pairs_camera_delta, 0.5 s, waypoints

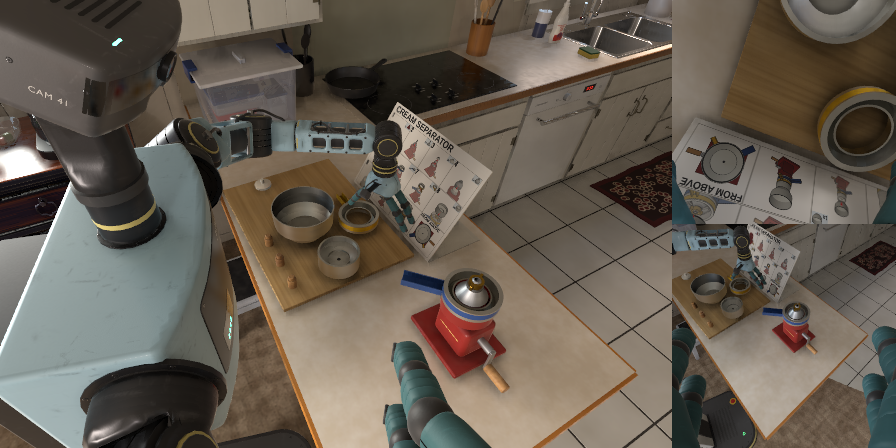R 98 97 192, 23 -18 96, 97 14 -21, 112, tips 19 -66 131, 19 66 131, -19 66 131, -19 -66 131. L 117 -30 1061, 0 73 69, -78 -43 46, 112, tips 18 84 122, 19 -83 122, -19 -83 122, -19 83 122. Base. Camera 864, 0 -72 -69

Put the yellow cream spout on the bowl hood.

R: position x=+0 y=+0 z=+0 | L: position x=-32 y=-32 z=+70 rotation rx=+0.1 ry=+26.1 rz=+24.8 thumb thumb_x=+0 thumb_y=+0 thumb_z=+0 index index_x=+0 index_y=+0 index_z=+0 middle middle_x=+0 middle_y=-1 middle_z=-1 ring ring_x=+0 ring_y=-1 ring_z=+0 | base forward=+0 left=+0 turn_left=+0.0
